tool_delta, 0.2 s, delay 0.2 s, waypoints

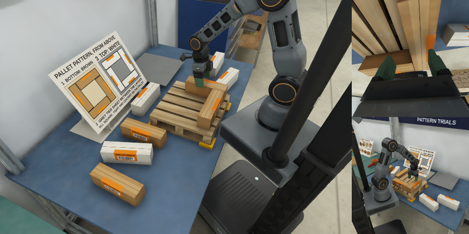R 127 611 872, 15 99 -7, 43 0 91, 76. Base. Camera 791, 0 70 71, 100 0 0

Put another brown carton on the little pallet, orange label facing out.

R545412490500499500506 B500500500
